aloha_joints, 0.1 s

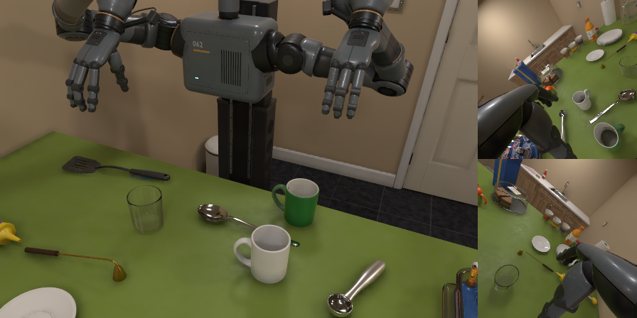R joints 90 52 -51 91 -111 94 -126, 576 -39 309, 0 0 -100, 100 0 0, 96, tips 17 -13 122, 29 106 124, 6 107 125, -18 107 121. L joints -7 81 50 123 89 -98 25, 424 433 334, 0 0 -100, -100 0 0, 96, tips 17 13 122, 29 -106 123, 6 -107 125, -18 -107 121. Torso joints 674. Camera 1158 544 628, -78 -35 -53, -42 91 2
[-0.121, 1.417, 0.876, 2.155, 1.558, -1.711, 0.444, 1.00, 0.017, 0.013, 0.122, 0.029, -0.106, 0.123, 0.006, -0.107, 0.125, -0.018, -0.107, 0.121, 1.571, 0.910, -0.889, 1.592, -1.936, 1.642, -2.201, 1.00, 0.017, -0.013, 0.122, 0.029, 0.106, 0.124, 0.006, 0.107, 0.125, -0.018, 0.107, 0.121, 0.674]

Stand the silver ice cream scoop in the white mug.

[-0.122, 1.417, 0.875, 2.155, 1.558, -1.711, 0.444, 1.00, 0.017, 0.013, 0.122, 0.029, -0.106, 0.123, 0.006, -0.107, 0.125, -0.018, -0.106, 0.121, 1.571, 0.909, -0.890, 1.592, -1.936, 1.641, -2.201, 1.00, 0.017, -0.013, 0.122, 0.029, 0.106, 0.124, 0.006, 0.107, 0.125, -0.018, 0.107, 0.121, 0.674]
